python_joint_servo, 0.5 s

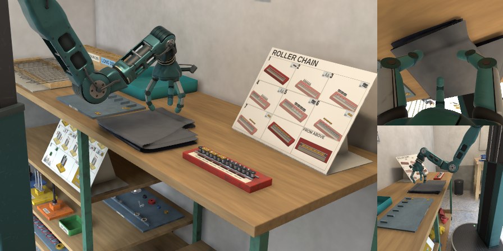R joints 26 22 102 26 -92 145, 505 -153 72, -1 -1 -100, -95 -30 1, 79, tips 0 -48 153, 41 24 153, -42 24 153. Torso joints 695. Base. Camera -835 -966 551, 83 45 -33, 49 -87 3
arm.servo_j([0.449, 0.387, 1.774, 0.451, -1.613, 2.532])
arm.gripper.move(0.079)
arm.move_thumb(0.000, -0.048, 0.153)
arm.move_index(0.041, 0.024, 0.153)
arm.move_middle(-0.042, 0.024, 0.153)
torso.move(0.695)
base.move(0.000, 0.000, 0.000)

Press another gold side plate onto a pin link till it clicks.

arm.servo_j([0.264, 0.463, 1.629, 0.558, -1.637, 2.347])
